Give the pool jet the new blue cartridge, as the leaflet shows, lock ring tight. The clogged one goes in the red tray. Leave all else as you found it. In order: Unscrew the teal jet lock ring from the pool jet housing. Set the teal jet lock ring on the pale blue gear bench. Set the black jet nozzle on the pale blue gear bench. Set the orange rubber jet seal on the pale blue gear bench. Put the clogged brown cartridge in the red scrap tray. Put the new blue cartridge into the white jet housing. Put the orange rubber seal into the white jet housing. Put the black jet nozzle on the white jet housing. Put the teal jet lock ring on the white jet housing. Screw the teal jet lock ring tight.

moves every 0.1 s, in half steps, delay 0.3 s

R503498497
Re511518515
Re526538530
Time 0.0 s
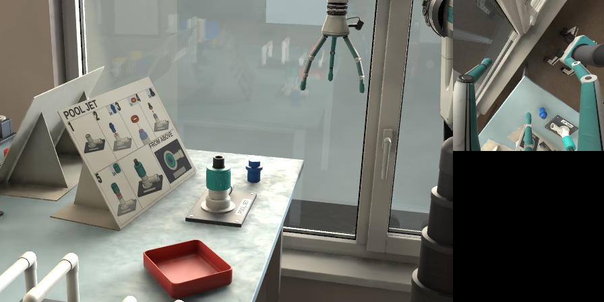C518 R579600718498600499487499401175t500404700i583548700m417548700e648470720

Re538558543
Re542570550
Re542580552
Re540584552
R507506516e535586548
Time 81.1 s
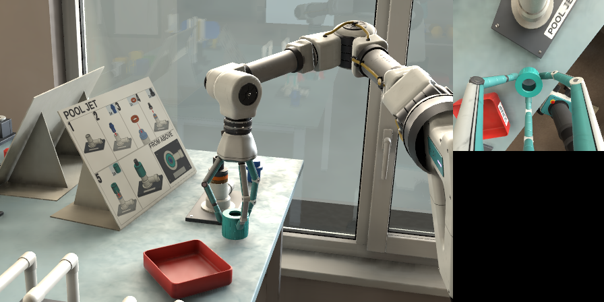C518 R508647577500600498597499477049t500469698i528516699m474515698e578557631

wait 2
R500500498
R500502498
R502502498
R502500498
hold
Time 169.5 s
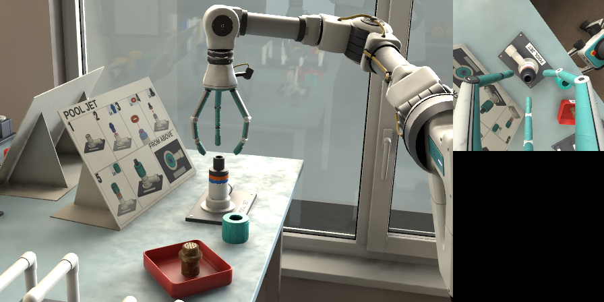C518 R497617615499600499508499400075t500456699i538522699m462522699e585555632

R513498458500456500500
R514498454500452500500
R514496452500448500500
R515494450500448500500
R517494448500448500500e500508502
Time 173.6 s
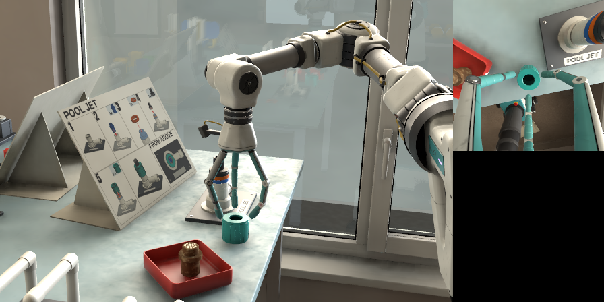C518 R509642577502600499584499554069t500459699i536520699m465520699e578557631

R502524498e498516502
R500518498
R500510498
hold
hold
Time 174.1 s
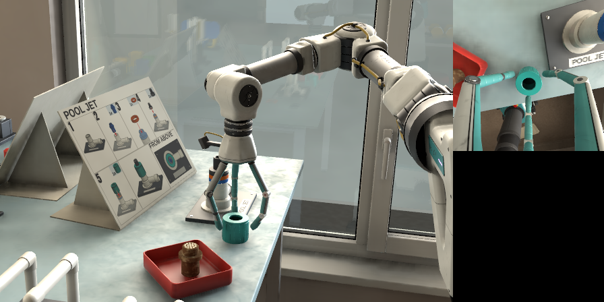C518 R509648577502600499584499554070t500458699i537521700m464520699e577559631

hold
Rt500505500i495497500m505498500
Rt500511500i490494500m509495500
Rt500512500i490494500m510494500
Rt500501500i498499500m501499500
Rt500510498i486491496m513492497
R502498498t500525492i467481487m532481488
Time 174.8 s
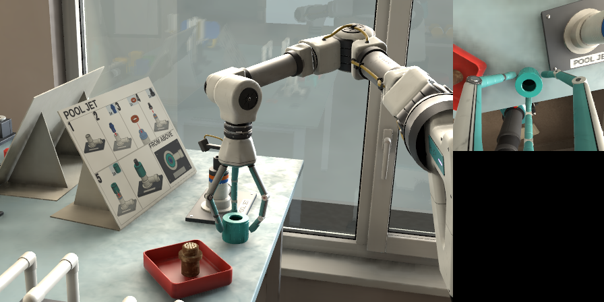C518 R509649577502600499584499554055t500466699i530517700m471517699e577559631

Rt500540485i452472477m548473477
Rt500538486
Rt500536487i454471478
Rt500535488i454470478m547472477
hold
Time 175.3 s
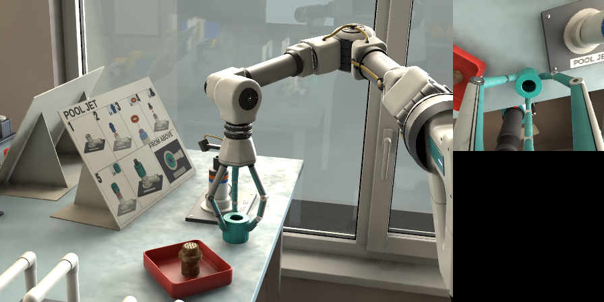C518 R509649577502600499584499554049t500470698i527517699m473516699e577559631

hold
R501490496502494500500
R501484496500490500500
R500474498500482500500
R500466498500476500500
R500456498500470500500
R500448498500464500500
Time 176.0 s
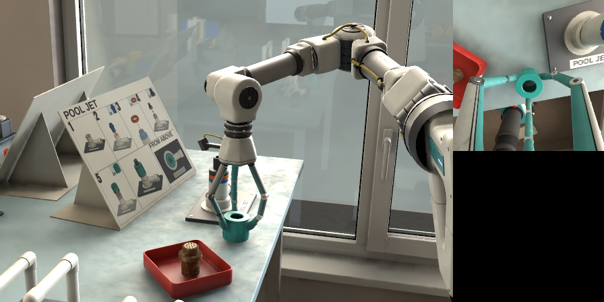C518 R509648577502600499583499556049t500470698i527517699m473517699e577559631

R500440498500458500500
R502436498500454500500
R502432498500450500500
R501430496500450500500
R501430496500450500500e504494499
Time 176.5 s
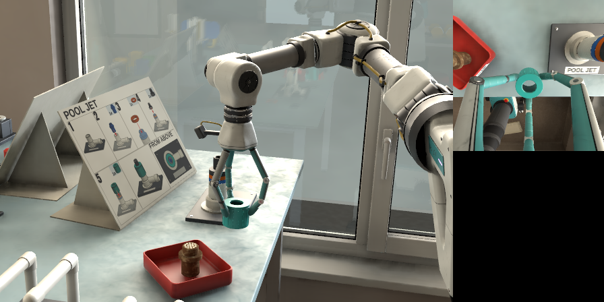C518 R509638577502600499565499576049t500470698i527517699m473517699e579557631

R503430495502450500500
R503430495502450500500
R503430497500450500500
R503430497500450500500
R500432500500450500500
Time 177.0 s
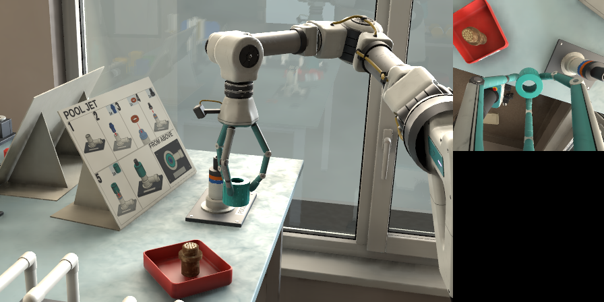C518 R509625577502600500535499594049t500470698i527517699m473517699e580554631

R498436508500450500500
R494440517500450500500
R493452531500450500500t500534489i454469478m548473477
R490464545500450500500
R488478555500450500500
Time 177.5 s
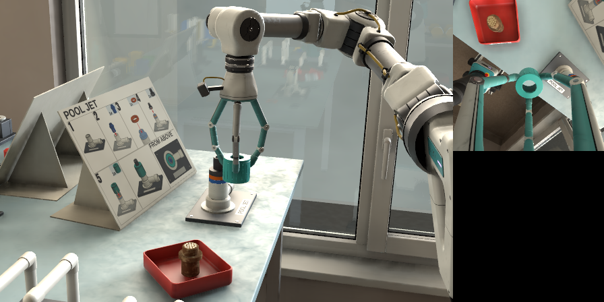C518 R509613578501600501505499600049t500470698i527517699m473517699e580551630

R487488561502450500500
R486496563502450500500
R484498562502450500500e507524508
R484498562502450500500
R484498564502450500500i453471477m547472477
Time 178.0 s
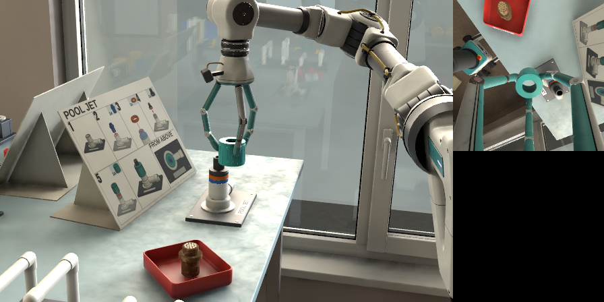C518 R507608589501600501471500596049t500470698i528516699m474517699e582551630

R484498562502450500500
R484496562500450500500
R485496560500450500500
R487496561502450500500
R487498559502452500500
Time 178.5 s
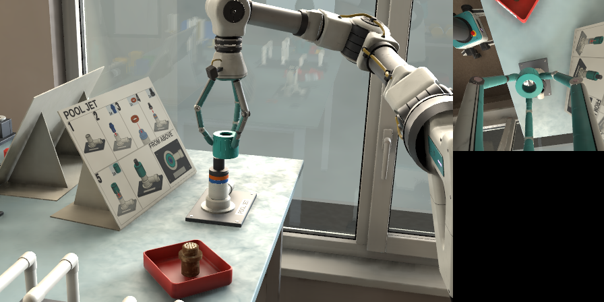C518 R502608603501600501437499578049t500470698i528517699m474517699e584555632

R486500554502454500500
R489508543502460500500
R494516527502466500500
R497518514502474500500
R501518504500480500500
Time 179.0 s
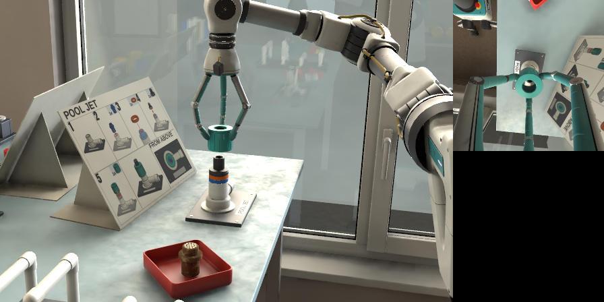C518 R499608614500600502417499556049t500470698i528517699m474517699e584556632

R500510500500488500500
hold
hold
hold
hold
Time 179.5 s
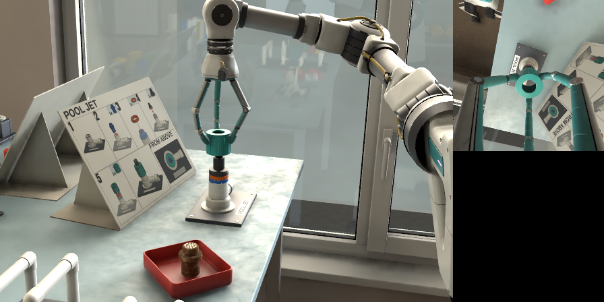C518 R498612617500600502409499542049t500470698i528517699m474517699e584557632

R503500497
R505502497i453471478m547471477
R505506495
R505508495
R505512495
R505514495
R505518495
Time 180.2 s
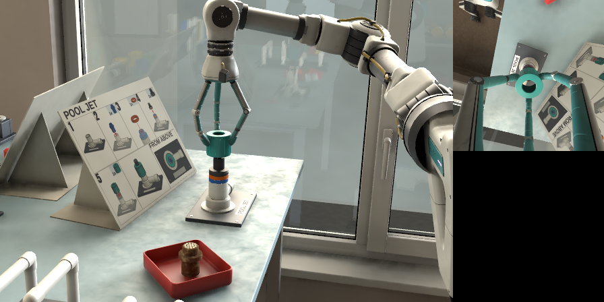C518 R499613617500600502409499542049t500470698i527517699m473516699e584557632

R503518497
R503518497
R501516496
R503514497
R502512498
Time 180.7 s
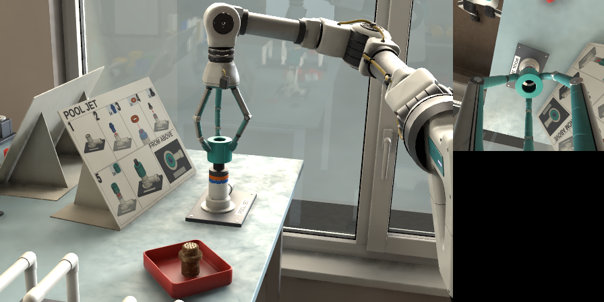C518 R499616617500600502409499542049t500470698i527517699m473516699e585558633

R502508498
R502506498
hold
hold
hold
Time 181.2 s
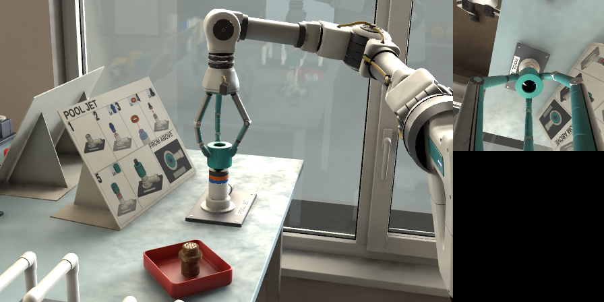C518 R499620617500600502409499542049t500470698i527517699m473516699e586559633

hold
R500498498
R500500498
R500502498
R500502498
R500504498
R501508496
R503510497
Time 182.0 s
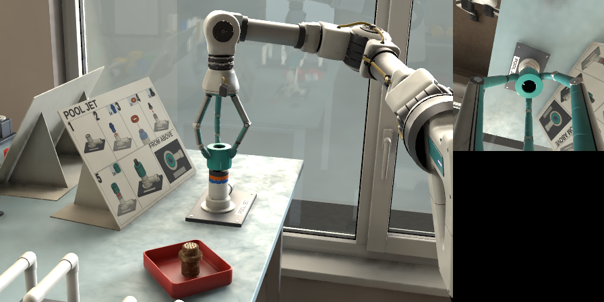C518 R499620617500600502409499542049t500470698i527517699m473516699e585560633

R503512497
R503512497
R503512497t500534490m548472476e501518504
R503512497e502514502
R502510498
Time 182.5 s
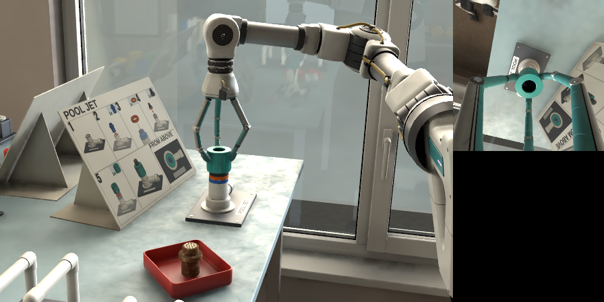C518 R499622617500600502409499542049t500470698i527517699m473516699e586560633

R502510498
R500510498
R502512498
R500512498
R500510498
